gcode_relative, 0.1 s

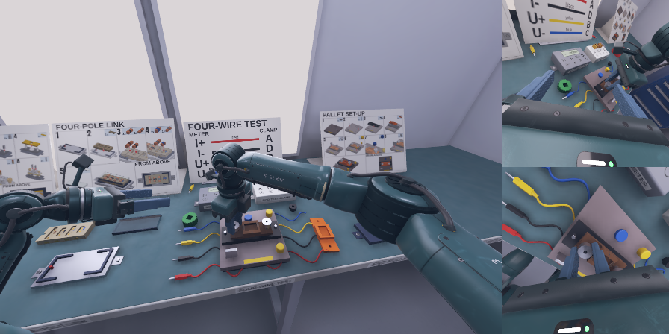R 447 117 65, 0 -1 -100, 95 -32 0, 25. L 415 311 165, 72 -56 -40, -48 -83 28, 110. Base. Camera 118 15 459, 85 14 -51, 17 -99 0

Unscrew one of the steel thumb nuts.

T1 G91 G1 X0.0 Y0.0 Z0.0 A0.0 B0.2 C12.4 S1.3
